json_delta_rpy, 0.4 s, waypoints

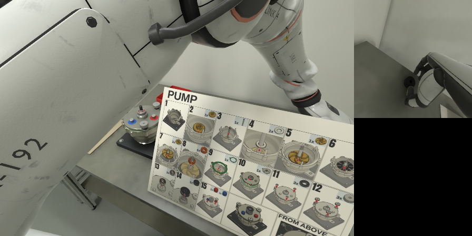R 574 -576 882, -1 -5 -100, -26 -97 5, 30, tips 23 31 156, 23 102 158, 9 62 106, -14 57 94, -30 56 85. Camera 136 -216 1321, 76 17 -63, 18 -98 -5

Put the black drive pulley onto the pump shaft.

{"arm": {"position": {"x": -1.2, "y": 1.6, "z": -23.4}, "thumb": {"thumb_x": -0.2, "thumb_y": -0.4, "thumb_z": 0.1}, "index": {"index_x": -0.4, "index_y": 0.2, "index_z": 0.0}, "middle": {"middle_x": -0.4, "middle_y": 0.1, "middle_z": -0.7}, "ring": {"ring_x": 0.0, "ring_y": 0.0, "ring_z": 0.1}, "little": {"little_x": 0.5, "little_y": 0.0, "little_z": -0.8}}}
